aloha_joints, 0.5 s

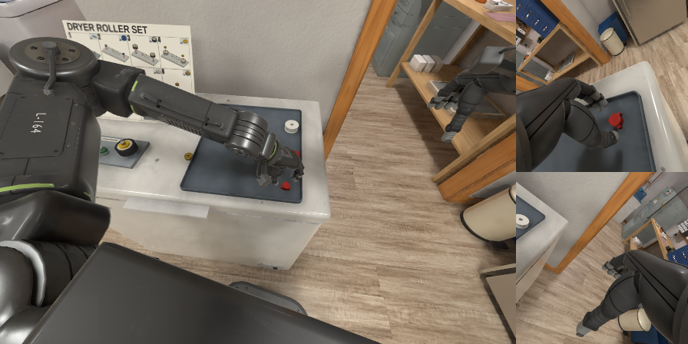R joints 134 56 -114 117 85 -73 60, 498 -213 1092, 0 0 -100, 100 0 0, 81, tips 13 -10 103, 18 89 104, 3 89 105, -11 90 102, -24 88 86. L joints 103 42 -113 128 61 -44 47, 418 38 895, 0 1 -100, -60 80 1, 40, tips 13 -13 104, 20 -65 105, 5 -65 105, -8 -34 55, -18 -33 50. Torso joints 658. Base. Camera 124 21 1319, 56 18 -81, 30 -95 0
[1.795, 0.735, -1.980, 2.242, 1.061, -0.763, 0.820, 0.49, 0.013, -0.013, 0.104, 0.020, -0.065, 0.105, 0.005, -0.065, 0.105, -0.008, -0.034, 0.055, -0.018, -0.033, 0.050, 2.344, 0.985, -1.981, 2.042, 1.492, -1.269, 1.054, 1.00, 0.013, -0.010, 0.103, 0.018, 0.089, 0.104, 0.003, 0.089, 0.105, -0.011, 0.090, 0.102, -0.024, 0.088, 0.086, 0.658, 0.000, 0.000, 0.000]

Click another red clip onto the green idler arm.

[1.759, 0.719, -1.987, 2.223, 1.023, -0.744, 0.819, 0.49, 0.013, -0.013, 0.104, 0.020, -0.065, 0.105, 0.005, -0.065, 0.105, -0.008, -0.034, 0.055, -0.017, -0.033, 0.050, 2.343, 0.985, -1.981, 2.042, 1.493, -1.269, 1.053, 1.00, 0.013, -0.010, 0.103, 0.018, 0.089, 0.104, 0.003, 0.089, 0.105, -0.011, 0.090, 0.102, -0.024, 0.088, 0.086, 0.658, 0.000, 0.000, 0.000]
